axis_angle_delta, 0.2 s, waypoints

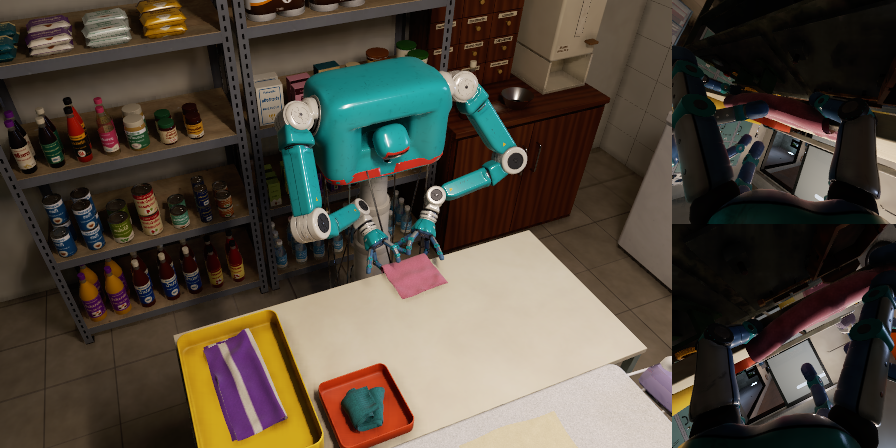R 279 -61 23, 85 22 -49, 40 35 85, 64, tips 0 -39 123, 96 0 109, 0 39 123, -96 0 109. L 269 35 19, 57 -59 -57, -11 63 -77, 74, tips 0 44 123, 96 0 108, 0 -44 123, -96 0 108. Base. Camera 1444 -677 1307, -72 26 -64, 36 93 -2

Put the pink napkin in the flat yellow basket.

right position: -0.1 -0.1 -0.1; gripper: 4.1; thumb: 0.0 1.1 0.0; index: 0.0 0.0 0.0; middle: 0.0 -1.1 0.0; ring: -0.1 0.0 -0.1
left position: 0.0 0.4 0.0; gripper: 5.1; thumb: 0.0 -1.1 0.0; index: 0.0 0.0 0.0; middle: 0.0 1.1 0.0; ring: 0.0 0.0 0.0
